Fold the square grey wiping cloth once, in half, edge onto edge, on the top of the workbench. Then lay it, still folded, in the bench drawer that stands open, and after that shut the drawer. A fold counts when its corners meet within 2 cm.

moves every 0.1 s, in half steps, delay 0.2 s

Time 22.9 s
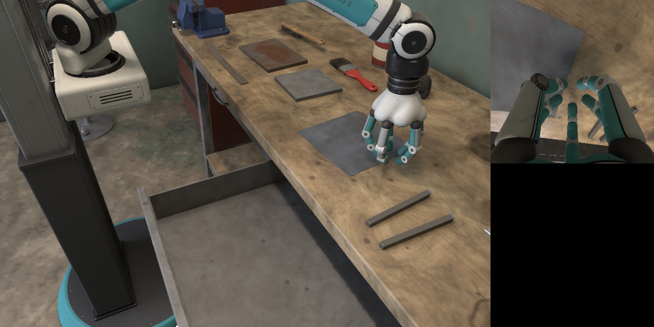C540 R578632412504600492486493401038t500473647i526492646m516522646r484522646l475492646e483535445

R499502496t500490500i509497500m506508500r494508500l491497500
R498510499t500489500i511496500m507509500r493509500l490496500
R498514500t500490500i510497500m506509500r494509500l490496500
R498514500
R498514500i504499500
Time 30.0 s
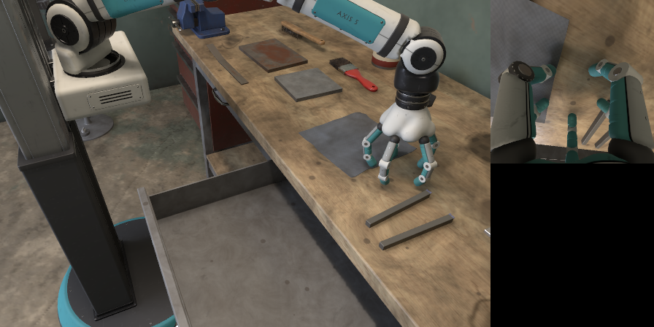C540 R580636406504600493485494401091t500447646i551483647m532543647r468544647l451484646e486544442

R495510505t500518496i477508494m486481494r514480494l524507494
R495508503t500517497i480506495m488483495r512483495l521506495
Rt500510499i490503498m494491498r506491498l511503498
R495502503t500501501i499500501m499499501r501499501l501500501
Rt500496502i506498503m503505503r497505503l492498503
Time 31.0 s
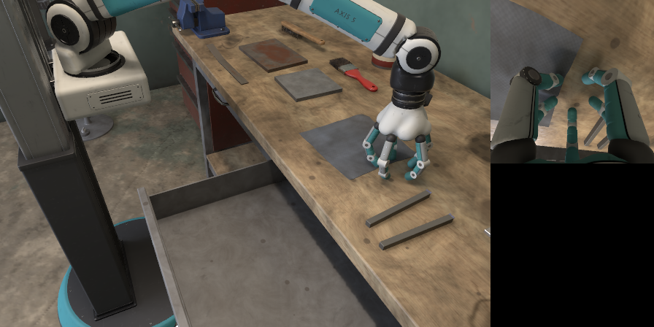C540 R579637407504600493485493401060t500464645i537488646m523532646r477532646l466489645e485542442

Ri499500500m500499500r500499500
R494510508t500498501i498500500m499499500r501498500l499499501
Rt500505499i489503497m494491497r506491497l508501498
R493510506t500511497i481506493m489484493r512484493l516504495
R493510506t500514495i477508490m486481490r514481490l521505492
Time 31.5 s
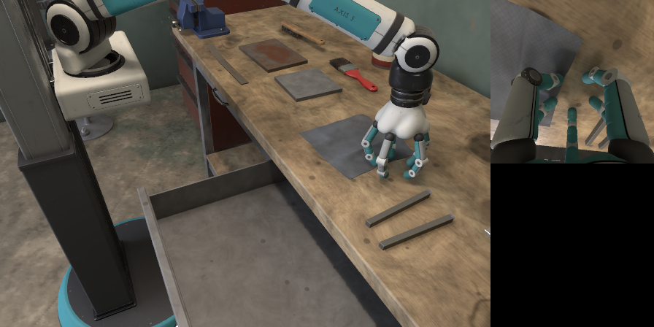C540 R579637409504600493485493401056t500465645i535488646m522530646r479529646l467491645e485541443

R493508504t500512496m489485492r511485492l517505493
R495504503t500507498i490503496m494492496r506492496l510503496
Rt500502501i498500501m499499501r501499501l502501500
Rt500498503i504499505m503504505r497504505l496499504
R496498501t500495505i507498506m504506506r496506506l493498506
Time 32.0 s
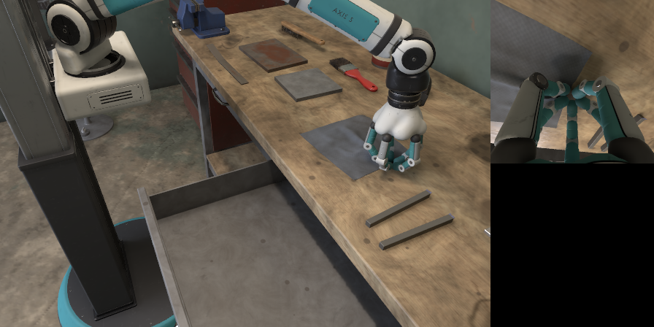C540 R578638410504600492485493401014t500482640i512496638m508511638r493510638l488496638e485540444

Rt500494504i508498505m504506505r496506505l493497505
Rt500495504m503504503r497504503l494498504
Ri504499502m502503502r498503502
Rt500495503l494498503
Ri502499501m501502501r499502501
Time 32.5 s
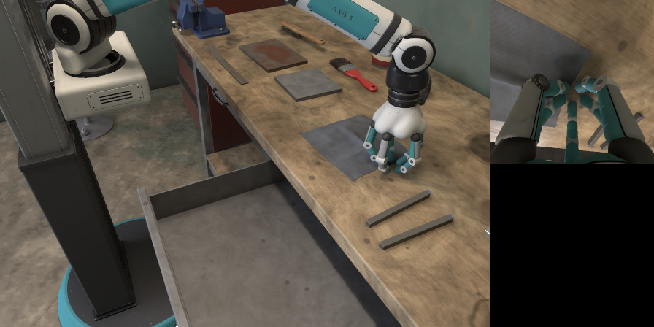C540 R578638410504600492485493401027t500480643i522493645m513518645r487518645l482494643e485539444

R496498501t500493503i504499501m502503501r497503501l493498503
R497490497m502503501r497503501l493498503
R499482494t500491502i507498501m505506501r495506501l490497503
R498478492t500496501i503499501m502503501r498503501l494498502
R498476492t500495501i505498501m503505501r497505501l494498501
R500480492t500498500i502499500m501502500r499502500l497499500
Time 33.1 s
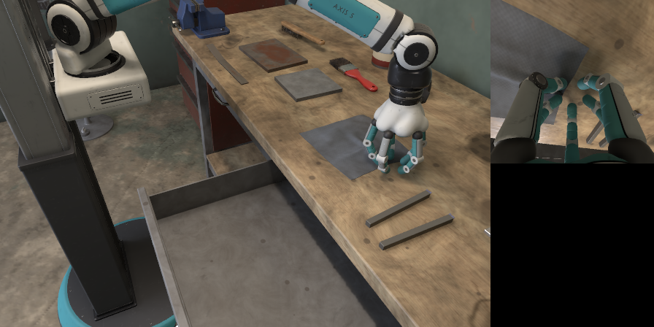C540 R578636409504600492485493401041t500471646i527491646m517523646r483523646l474492646e484539443

R500482492t500495500i505498500m503504500r497504500l495498500
R498486492t500499500i501500500m501501500r499501500l499499500
R498486492t500496500i504499500m503503500r497503500l496499500
R501488494t500498500i502499500m502502500r499502500l498500500
R501492494t500495500i505498500m503504500r497505500l495499500
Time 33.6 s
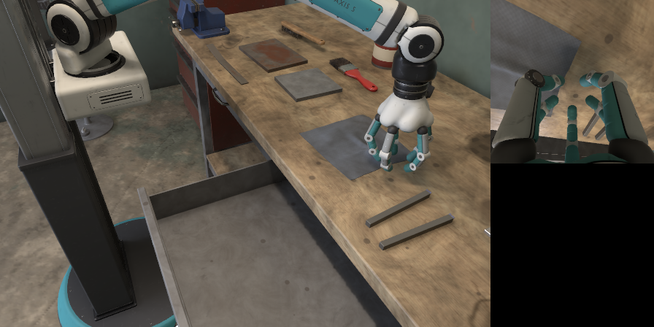C540 R579631406504600492485493401050t500467647i532490646m519527646r480527647l468490647e484538442

R499496494t500499500i502499500m501502500r499502500l498499500
R497496495t500496500i504499500m502503500r497504500l496498500
R499496496t500498500i502500500r499501500l498499500
R499498496t500495500i505499500m503504500r497504500l495499500
Rt500493500i507498500m504506500r496506500l493498500
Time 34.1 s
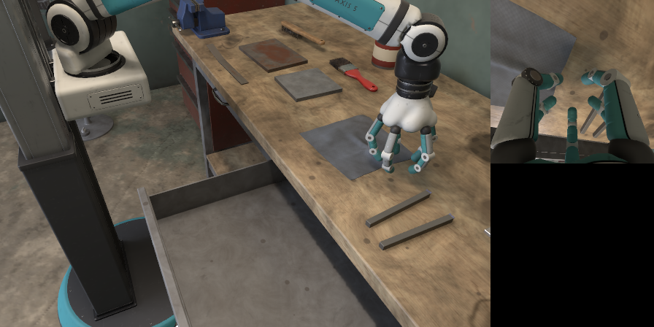C540 R579630404504600492485493401060t500462647i536488646m522530646r478531647l464488647e484539442

R498498499t500491500i509497500m506508500r494508500l491497500
Rt500490500i510496500m507509500r493509500l490496500
Rt500492500i508497500m505507500l492497500
hold
hold
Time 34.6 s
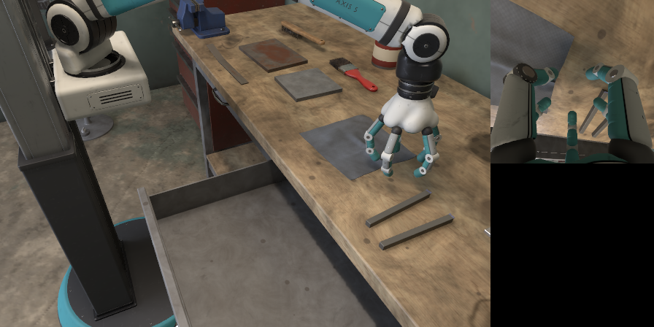C540 R579630404504600492485493401086t500449647i548484647m530541646r470541647l452484647e484540441

R492508500500504500500t500499500m501501500r499501500
R487520497500508500500t500498500i502499500m501502500r499502500l498500500
R489524497500508500500
R491520498
R494518501i501500500
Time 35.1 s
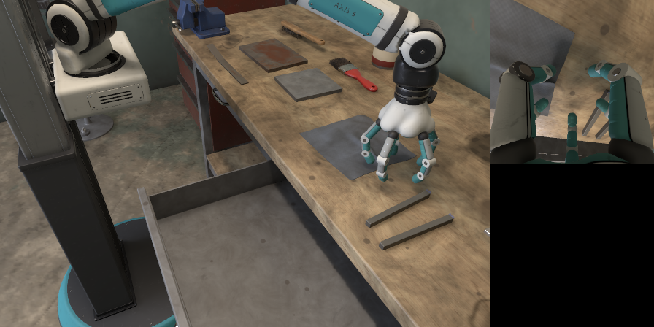C540 R578634403503600492481493402092t500446647i551483646m531544646r468543647l449484647e484540441

R496516501
R498510500
hold
Rl500499501
hold
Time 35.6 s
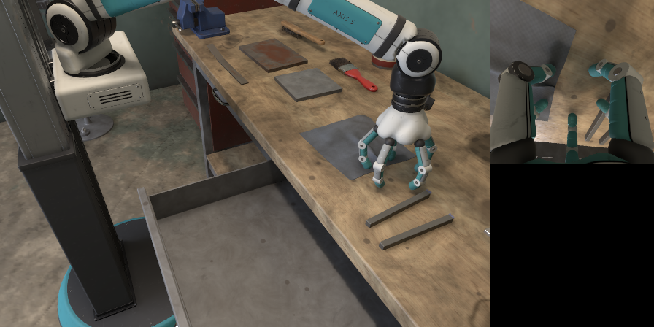C540 R577636403503600493481493402092t500446646i552483646m532544646r468544647l448484646e485542440

Rt500502500i498500500m499498500r501499500l502500501
R496508501t500504500i495502500m497495500r503495500l505501500
R494508501t500510499i487504498m492489498r508489498l513504498
R492508502t500516497i479507495m487482495r513482495l522506495
R492508500t500519496i477508493m486481493r514480493l524507494
R492504500i484505496m491487496r510487496l516505496
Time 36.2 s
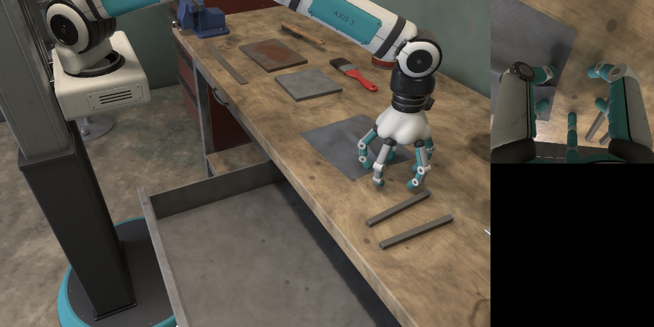C540 R577637404503600493481494402077t500452646i543486646m527537645r473537646l456486645e484541441

R492502502t500506500i494502500m496495500r504495500l507502500
R493500504t500498502i503499503m502502503r498503503l497499503
R491498504t500494503i509497504m505508504r494508504l491497504
R491500504t500489504i514495504m509512504r491512504l486495504
R493502504t500489503i512496503m507510503l487496503
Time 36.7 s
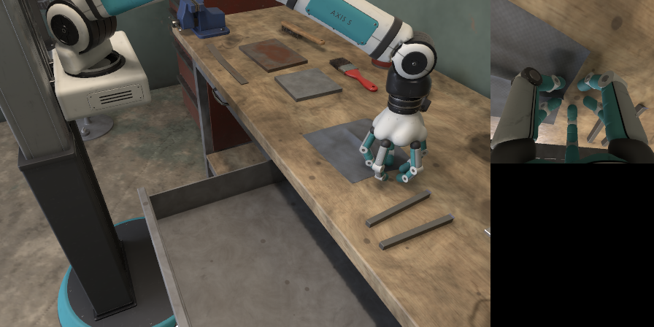C540 R576638404504600492481493402042t500468643i526492642m516523642r484522642l474492642e484540441

Rt500489503l488496503
Rt500490503l489496503
Rt500491503l490497503
Rt500492502l491497502
Rl492497502
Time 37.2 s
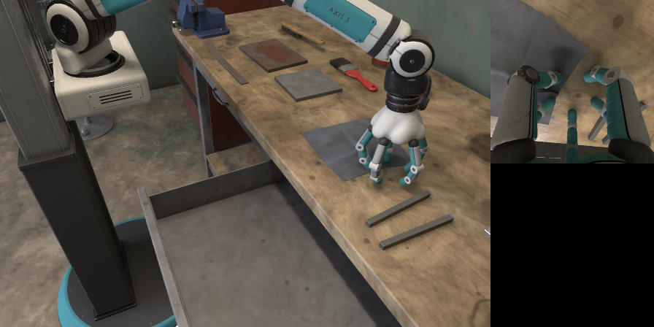C540 R575637404504600493481493402068t500459646i540487646m525534646r475534646l462488645e483538441

Rl492497502
hold
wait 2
Rt500497501l494497502
R495506503
R495496503
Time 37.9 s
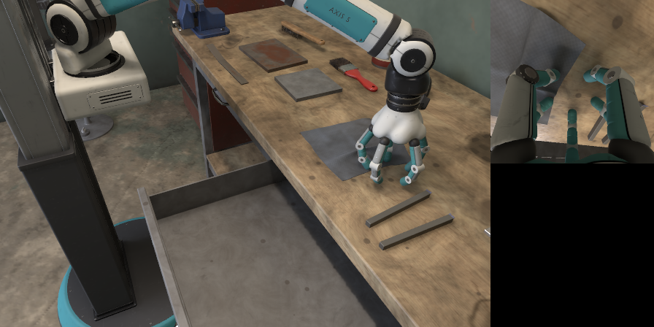C540 R575637404503600493481494402071t500455647i541487646m525534646r475534646l458487646e483539441

R494488501498504499500t500495501i502499500m502502500r498502500l492497502
R496484499499510496500t500497500
R495484497501512496500t500500499i504499500m502503500r498503500l496499500
R495490495m502503500r498503500l502501499
R495494495t500500499i504499500m502503500r498504500l502501498
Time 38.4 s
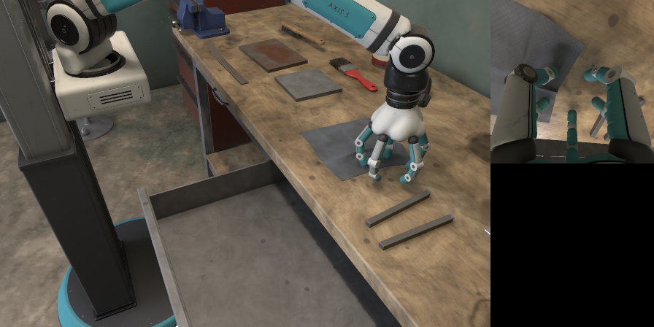C540 R575634404504600493475494403077t500451647i543486646m527536646r473536646l451484648e482536441

R495496497t500498499i503499500m502503500r498503500
R495496497t500498500i503499500l500500499
Rt500496500i504499500m502503500r498503500l497499500
R495498497t500497500i503499500
R495496497t500496500i504499500m503504500r497504500l496499500
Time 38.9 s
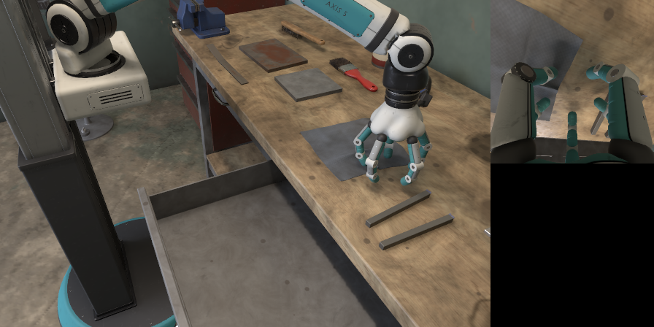C540 R574634403505600493474494404084t500450646i548485646m529540646r471540646l452484646e482535441

R495496497t500498500i502499500m502502500r498502500l498499500
R495496497t500496500i505498500m503504500r497504500l495499500
R495500497l496499500
R498508499i503499500
R498516500
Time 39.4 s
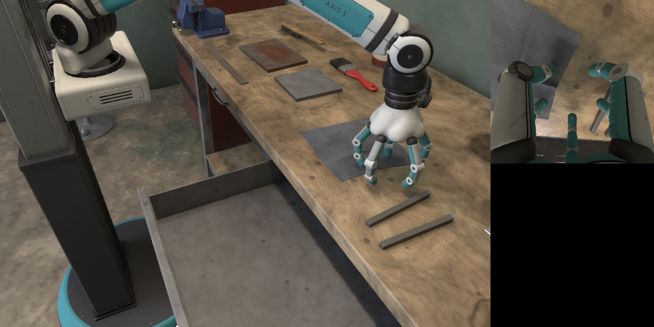C540 R574634402505600493474494404094t500445646i552483646m532544646r468544646l448483647e481535440

R498516500
R496510501
R496510501
R498510500
hold
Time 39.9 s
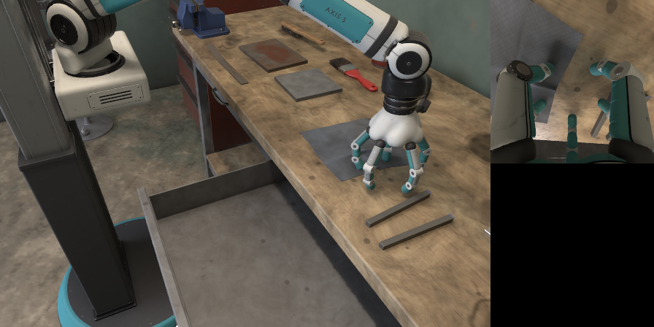C540 R573636401504600493474494404097t500444646i554482646m533545646r467546646l446483646e482537440

hold
Rt500501500i499500500m499499500r501499500l501500501
R499508502t500503500i495502500m497496500r503496500l505501501
Rt500510499i486505498m491489498r508488498l514504499
R499510504t500517498i478507496m486481496r514481496l523507497
R499508506t500519496i477508494m485480494r515480494l526507495
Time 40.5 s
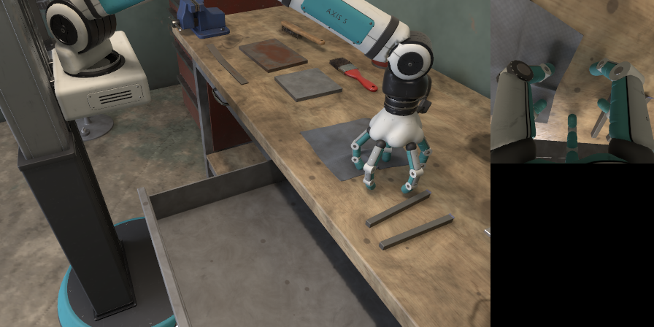C540 R574637402503600493474495403092t500445646i551483646m532543646r468543646l447484646e482538440

R499506506499500496500t500517496i480506494m488483494r512483494l522506494
R499504504t500510498i490503498m494492498r506492498l511503498
R497500505t500503501i499500502m500499502r501499502l502501502
Rt500499503i504499504m503503504r498503504l496499504
Ri505499503m503504503r497504503l495499503
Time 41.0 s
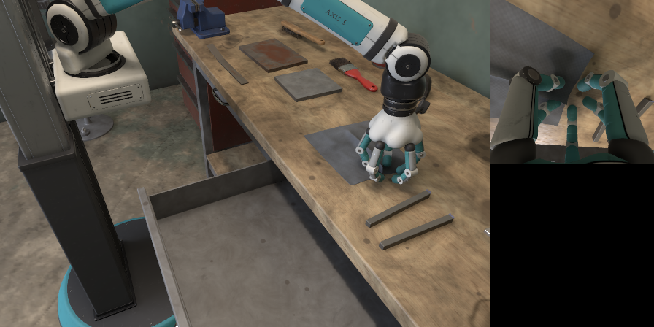C540 R574638403505600494474495403038t500469642i524492640m515521640r485520640l476492640e482537440

Ri503499503m502503503r498503503l496499503
Rt500497502i503499502l496499502
Rt500497502m501502501r499502501l496498502
R495504503500502498500t500495502i504499501m502503501r498503501l493498503
R493504504501504496500t500495502m502503501r497503501
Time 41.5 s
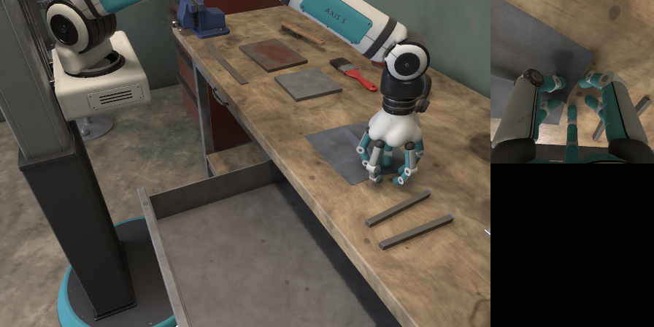C540 R574637403505600493474495403046t500469644i530490645m518525645r482525645l473491644e482537440

R493506504501504496500t500491502i507497501m505506501r495506501l489496503
R491508504501502496500t500495502i503499501m502503501r497503501l491497503
R491508504501500496500t500493502i503499500m502503500r496505501l488496503
R489510505t500498501i499500500m499499500r499502501l492497503
R489510507t500502500i495502499m497496499r501497500l500499502
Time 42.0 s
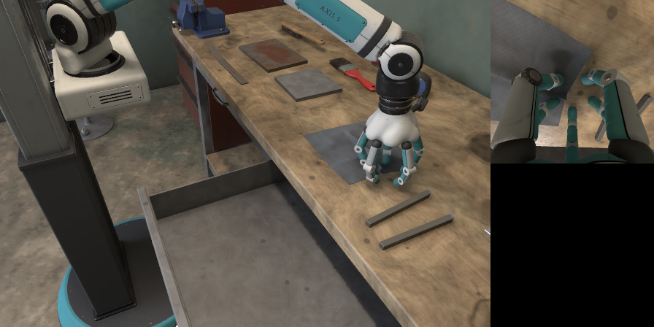C540 R573637404510599494472497404057t500464646i536488647m522530647r480529646l471491644e480533440

R489512507500500500500t500507498i490503497m494491497r505492498l506502500
R489512507t500512496i484505494m490486494r508486494l512504496
R491512504t500515494i480507491m488483491r511482491l516505493
R494508501t500512496i484505493m490487493r509486493l513504494
R494504501i490503496m494492496l509503496
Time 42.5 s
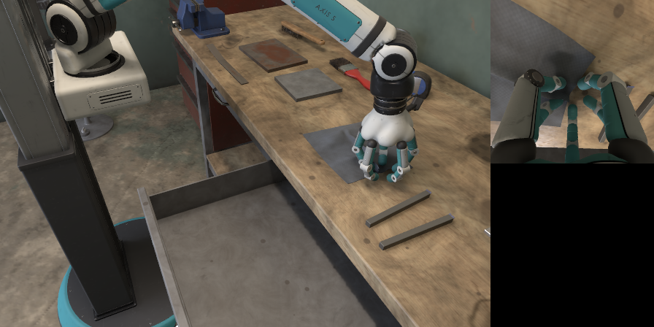C540 R572638405510599495472498404029t500475642i520493641m512517641r488517641l482494640e480532441

Rt500502501i498500501m499499501r501499501l502500501
Rt500498503i504499504m502503504r498503504l497499504
Rt500495504i507498505m504506505r496505505l494498505
Ri506498504m504505504r496505504l494498504
R496502501t500493504i507498504m505506504r495506504l492497504
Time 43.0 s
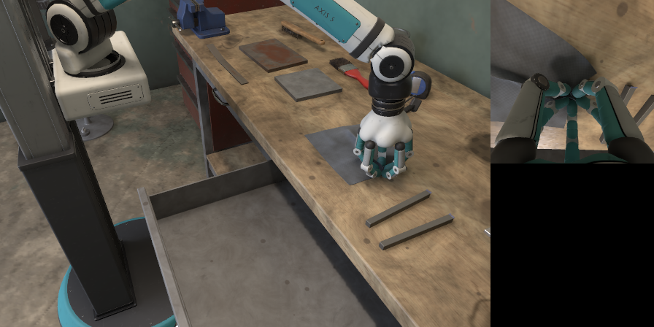C540 R572639405510599494472497404016t500482641i514495640m509512640r491512640l487496640e479531441

Rt500491505i507498504m505506504r495508505l491497505
Rt500495503i501500501m500501501r499503503l496498503
Rt500499501i494502498m496495498r502499500l502500501
Rt500501500i492502497m495493497r503497499l503500500
Rt500505498i488504494m493490494r506493496l508502496
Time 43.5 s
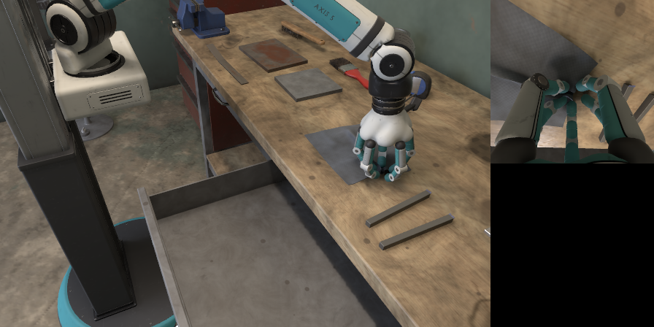C540 R572638405510599494472497404027t500478643i522493645m514519645r488515643l483496643e479531441

Rt500509496i486504492m491488492r508489493l512503493
R496506499500500500500i488504493m493490493r507490493l512503493
R496502499t500506498r505493495
Rm496494496l508503496
Rr505493496
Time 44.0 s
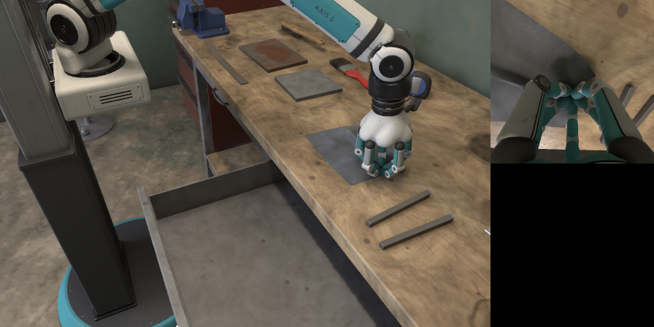C540 R572639405510599495472498404008t500484641i510497640m506508639r494509640l491497640e479531441

Rt500506498i492502495m496493496l509502495
Rm495493496r505492495
hold
Ri492502496r504493495l509502495
R498494500i491503495m495493495r505492494
R500480502t500507497m495492495l510503494
R508466506494498499500i490503494r506491494
R513460513482496500500t500505498i493502496m496494497r504494496l508502496
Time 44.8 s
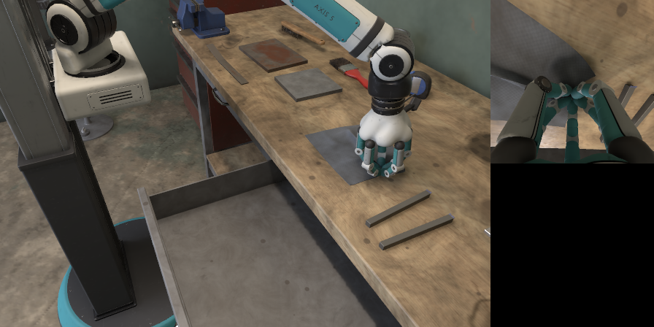C540 R572637405510599495472498404008t500485642i509497641m505508640r494509641l491497641e479531441

R519462520471492501500t500501500i499500500m500499500r501498500l502500500
R525460525467492500500r500499500l501500500
R525460525471490493500t500501500i499500500m499499500l502500499
R520464522480486484500t500502500r501498499
R513466521488482476500t500501500i499500500m499499500l502500500
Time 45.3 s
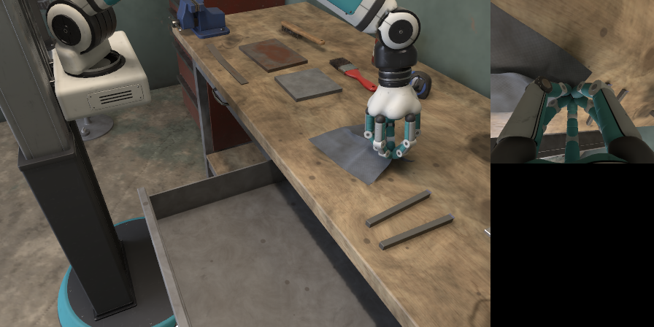C540 R577628409512596475477478405010t500484643i510497642m506509642r493510642l490497642e479527448

R510466522493478473500t500502500
R510466524497478472500r501498500l501500500
R510466524497478472500t500501500i500501500m500499500r501499500
R510468522497480472500i500500501m500500501l500500501
R507472519498482476500i501500501m501501501r500500501l499500501
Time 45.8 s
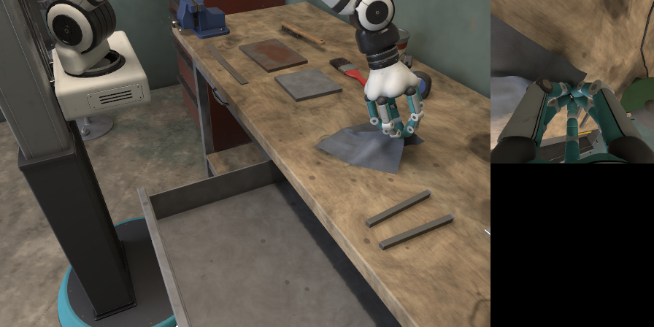C540 R582618416541587472490474404011t500483645i511496643m507509643r493510643l490497643e470514454

R503480514498488484500t500500501i501500501m501501501r499501501l498500501
R501490506498494492500l499500501
hold
Rr500499500
Ri501500501m500500501
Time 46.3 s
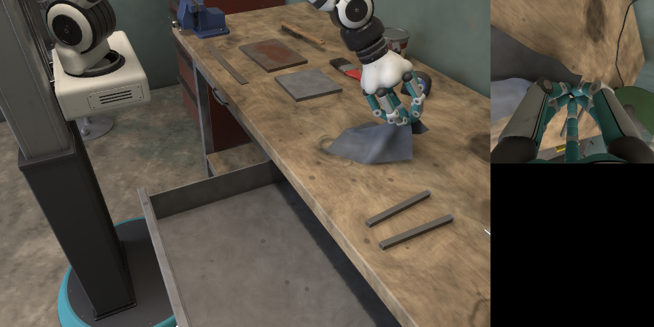C540 R584614419554581475496473404013t500483646i512496644m508511644r492511645l488496645e466510455

Rt500498501i506498503m503505503r497504502l494498502
Rm503505502
hold
hold
Ri501500500
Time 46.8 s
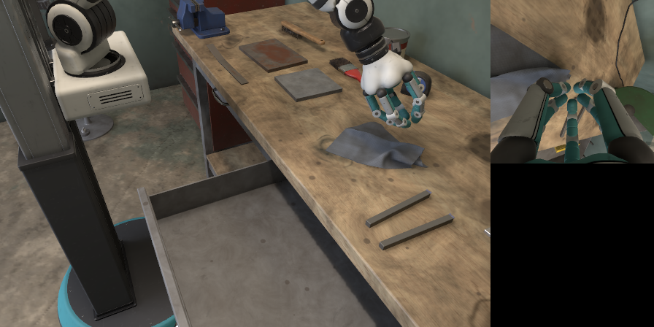C540 R584614419554581475496473404021t500481647i518494647m511515646r490515646l483494647e466510454

Rt500497501i504499501m502502501r498503501l496499501
Rt500482506i524492506m511515506r489515506l476492506
Rt500464507i558481503m524532506r475534507l442481503
Rt500448503i574476491m535548501r465549501l425476491
Rt500454496i566479481m527537497r473538497l434479481
Rt500468494m520527494r481526494
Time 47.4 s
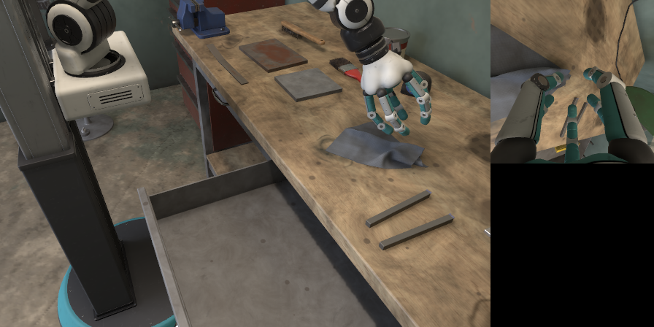C540 R584614419554581475496473404075t500455654i555482654m526536653r473537654l445482654e466510454

Rt500481494i518494488m510514494r490513494l482494488
Rt500489497i507498494l490497492
Rt500494498l493497494
Ri504498496
Rt500507500i507498494m498497500r502498500l498499498
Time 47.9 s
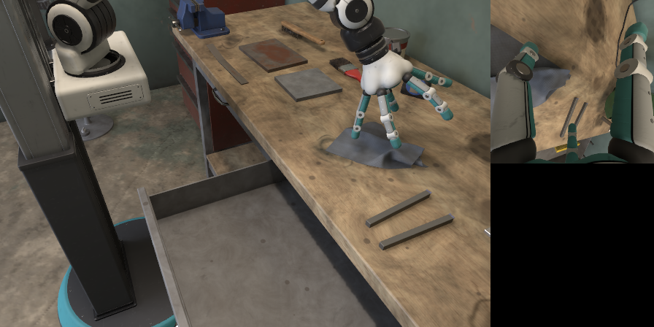C540 R584614419554581475496473404158t500409647i606466635m552572646r448572647l389464631e466510454

R500498500502502501500t500511500m496494500r504495500
R502498500505506503500t500512500m494492500r506492500
R504498499505510505500t500510500m494492500r506492500
R506498499506514507500t500507500i501499499m494492500r506492500
R508500498509516510500t500505500m494492500r506492500
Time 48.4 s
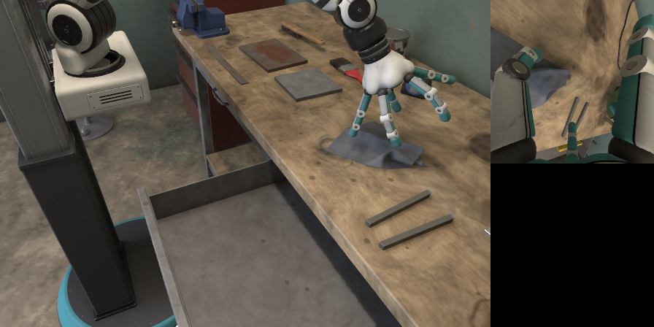C540 R585614418551582475493475403141t500423647i613464630m546564647r454564647l388463630e467511454

R510500498511518512500t500505500m493491500r506491500
R512500497511520512500t500506500m493491500r507491500
R514498497511522512500t500507500m493491500r507490500
R514500497512524514500t500507500m493491500r507490500
R513502495514526515500t500507500m493490500r507490500
